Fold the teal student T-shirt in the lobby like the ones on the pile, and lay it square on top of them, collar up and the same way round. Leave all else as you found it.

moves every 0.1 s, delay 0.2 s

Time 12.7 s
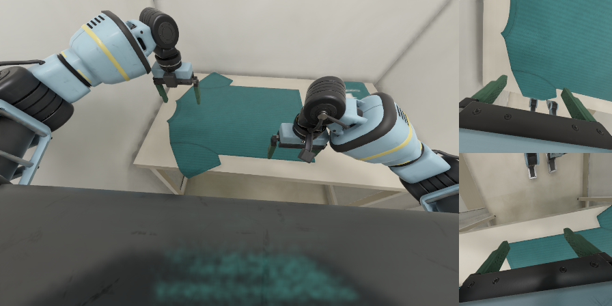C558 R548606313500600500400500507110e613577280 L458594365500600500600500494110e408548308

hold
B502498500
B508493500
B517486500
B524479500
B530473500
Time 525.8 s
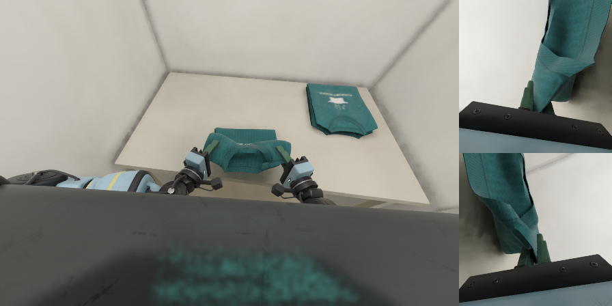C558 R542607323472513595501401514008e555621196 L491607327544513589499599486009e390590278

hold
hold
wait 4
R501495506499500500500e502502509 L501496505499500500500
R501490512498500500500e501505518 L501491511498500500500
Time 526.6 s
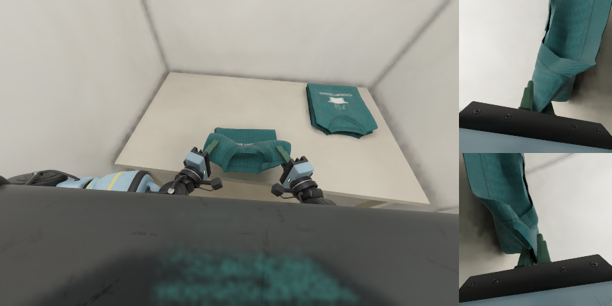C558 R542607323472513595501401514008e555621196 L491607327544513589499599486009e390590278

R502487516498500500500e502506524 L502488516498500500500
R502486517498500500500e505507527 L502486517498500500500
R502483518498500500500 L502483518498500500500
R502482519497500501500 L502482519497500501500
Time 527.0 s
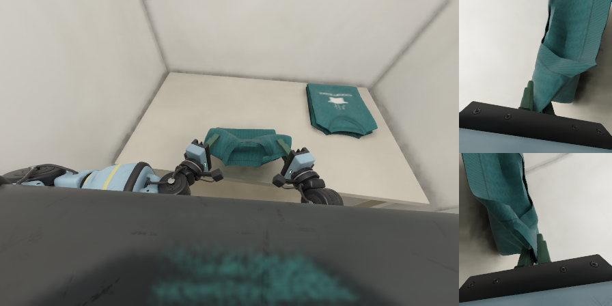C558 R542602329471515595501401516008e556623206 L491602334544515588499599484009e390586282

R502480521497499501500e500503538 L501480522497501501500
R502479523497499500500e505502540 L501479523496501500500
R503478523497500500500e503499543 L502477523496500500500
R503476523496500500500e499497544 L502476522497500500500
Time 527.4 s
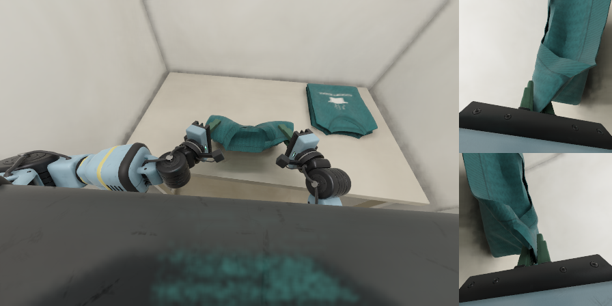C558 R543594338470519594502402521008e556625222 L492593343545520587498598479009e391579288

R502475523496500500500 L501475523497500500500
R502474523497500501500 L502475523496500500500
R502475523497500501500 L502475522496501501500
R502474522497500500500 L502474521497501500500e503475512
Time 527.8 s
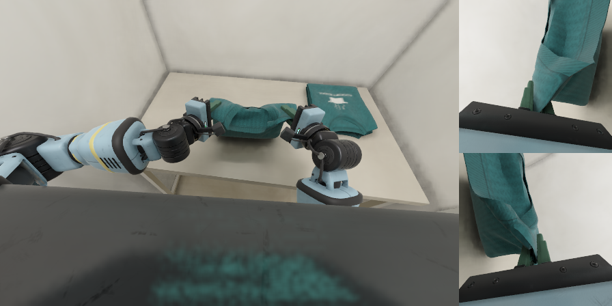C558 R544583349470524592503403526008e556622242 L493582353545524586498597474009e392571294

R502474520497500500500 L502474520497500500500
R502475518497500500500 L501476519497500500500
R502477517497500500500 L501476518498500500500
R502478516 L502477516498500500500
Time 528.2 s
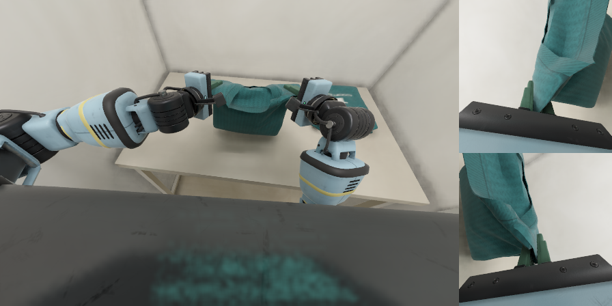C558 R545572358470528591503405530008e557616259 L494571362545528585498595470009e394561298

R502479514498500500500 L501479514498500500500
R502480512 L501481513498500501500
R501483510499500501500e511487518 L501483511
R501487508499500501500e517489515 L500486508499500500500
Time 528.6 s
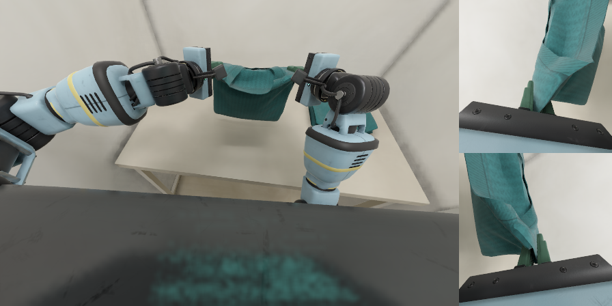C558 R546562364470531590503406533008e559609271 L494562369545531584497594467009e396554301

R501492505e513493509 L500492504
L500497501
hold
hold
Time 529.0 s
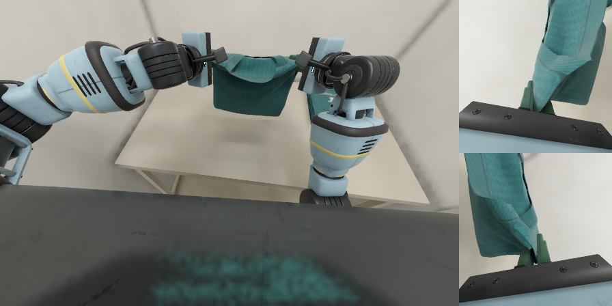C558 R546559367470531590504406534008e564606275 L495558371545532583497594466009e397551302

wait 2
L500500500
hold
B501500499
B506497497
B515491492
B525485486
B534479480
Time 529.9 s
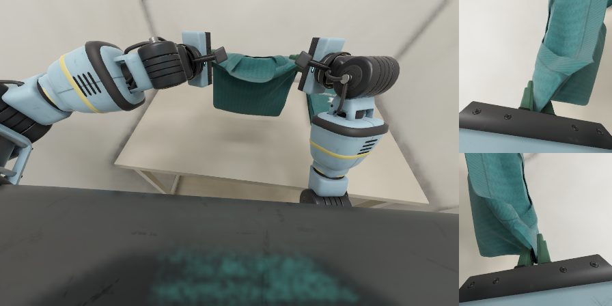C558 R546558367470531590503406534008e566606277 L495558371545531584497594466009e399551305

B541474475
B547471472
B552468470
B554466469
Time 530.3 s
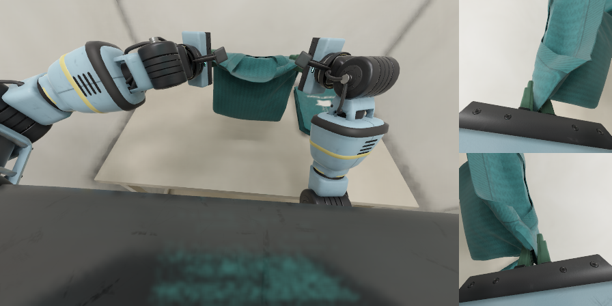C558 R546559367470531590504406534008e567606277 L495558371545532583497594466009e400551306

B555466468
B553467468
B550469470
B546472473
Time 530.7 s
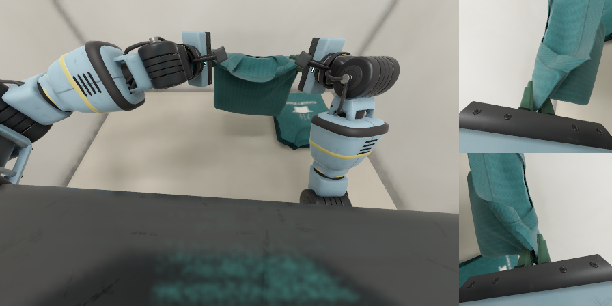C558 R546559367470531590504406534008e566606277 L495558371545532583497594466009e400551306

B540475477
B532480481
B523486486
B513492492
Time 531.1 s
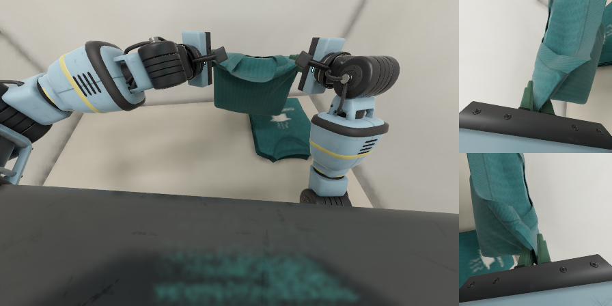C558 R546559367469532590504406534008e565606275 L494558371545532583497594466009e398551303

hold
hold
hold
hold
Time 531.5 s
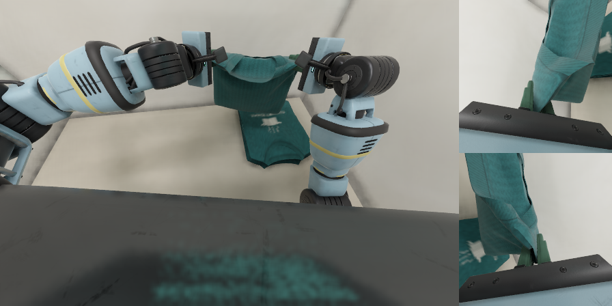C558 R546559367469531590504406534008e564606275 L494558371545532583497594466009e397551302

hold
hold
hold
hold
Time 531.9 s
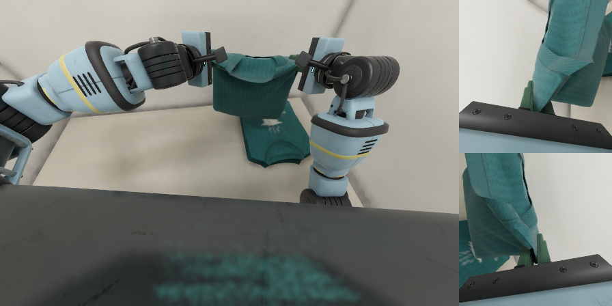C558 R546559367470531590504406534008e564606275 L495558371545532583497594466009e397551302

hold
hold
hold
hold
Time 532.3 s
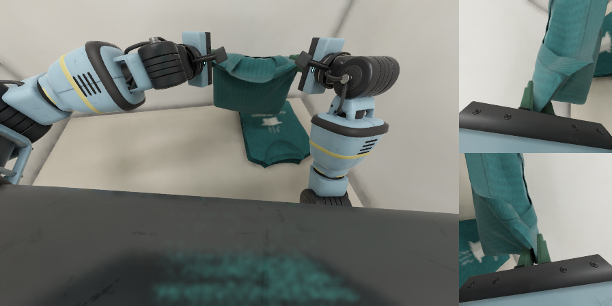C558 R546559367470531590504406534008e564606275 L495558371545532583497594466009e397551302

hold
hold
hold
hold
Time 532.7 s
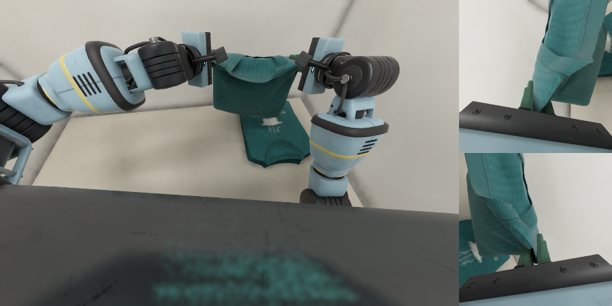C558 R546559367470531590504406534008e564606275 L495558371545532583497594466009e397551302

hold
hold
hold
hold
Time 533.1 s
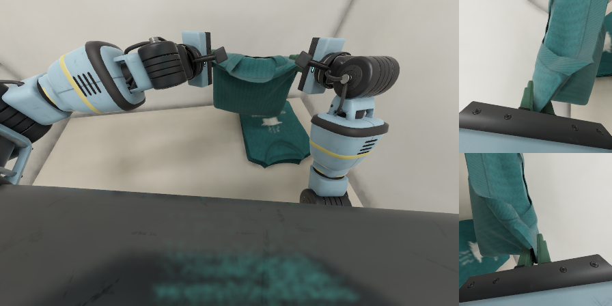C558 R546559367470531590504406534008e564606275 L495558371545532583497594466009e397551302

hold
hold
hold
hold
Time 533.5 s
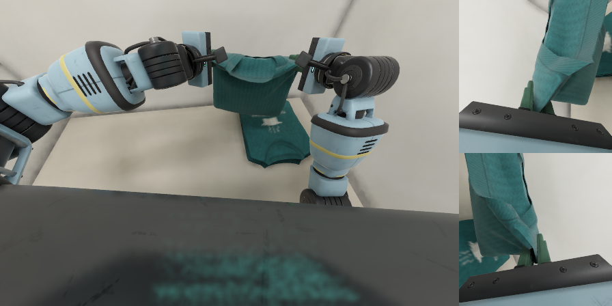C558 R546559367470531590504406534008e564606275 L495558371545532583497594466009e397551302

hold
hold
hold
hold
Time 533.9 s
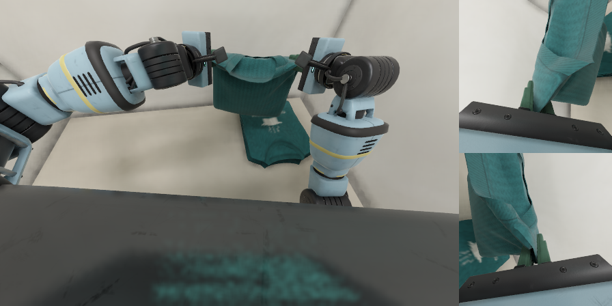C558 R546559367470531590504406534008e564606275 L495558371545532583497594466009e397551302

hold
hold
hold
hold
hold
